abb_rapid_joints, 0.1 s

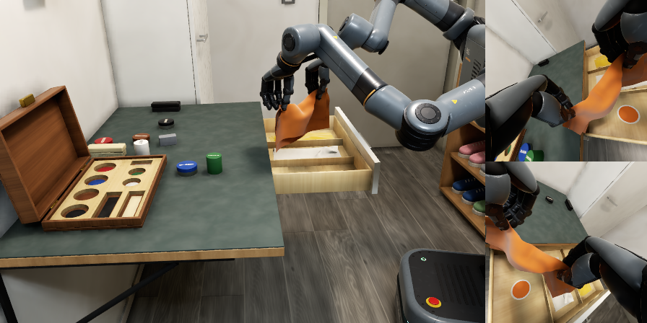R joints 124 34 -103 103 90 -81 121, 561 49 945, 0 0 -100, 86 -52 0, 0, tips 22 39 123, 24 56 124, 6 54 123, -14 59 121. L joints 54 47 -24 94 72 -84 -3, 656 172 945, 0 0 -100, -71 70 0, 0, tips 23 -40 123, 24 -56 124, 6 -53 123, -14 -60 121. Torso joints 505. Base. Camera 470 1317 1296, 24 -88 -41, -97 -24 -4
T_ROB_R: MoveAbsJ [123.9,33.9,-103.1,103.2,89.8,-80.8,121.2], vmax, fine, tool0;
T_ROB_R: g_MoveTo 0.0;
T_ROB_R: Set_thumb [22.3,39.4,123.5];
T_ROB_R: Set_index [24.3,56.0,124.3];
T_ROB_R: Set_middle [5.6,53.5,123.3];
T_ROB_R: Set_ring [-13.6,58.8,121.2];
T_ROB_L: MoveAbsJ [54.3,47.4,-24.0,94.4,72.1,-84.2,-2.8], vmax, fine, tool0;
T_ROB_L: g_MoveTo 0.0;
T_ROB_L: Set_thumb [22.5,-39.7,123.4];
T_ROB_L: Set_index [24.3,-55.9,124.3];
T_ROB_L: Set_middle [5.6,-53.4,122.8];
T_ROB_L: Set_ring [-13.7,-59.8,121.3];
Set_torso [504.7];
Set_base [0.0,0.0,0.0];

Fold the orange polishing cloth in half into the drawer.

T_ROB_R: MoveAbsJ [124.7,28.6,-101.1,100.6,93.8,-85.4,128.4], vmax, fine, tool0;
T_ROB_R: Set_thumb [22.6,42.9,122.0];
T_ROB_R: Set_index [23.7,53.0,123.9];
T_ROB_R: Set_middle [5.6,52.7,123.0];
T_ROB_R: Set_ring [-13.3,58.8,121.2];
T_ROB_L: MoveAbsJ [53.0,48.6,-22.0,93.8,76.5,-85.2,-10.3], vmax, fine, tool0;
T_ROB_L: Set_thumb [23.5,-43.6,122.2];
T_ROB_L: Set_index [23.7,-53.3,123.4];
T_ROB_L: Set_middle [5.6,-53.2,122.6];
T_ROB_L: Set_ring [-14.2,-59.7,121.3];
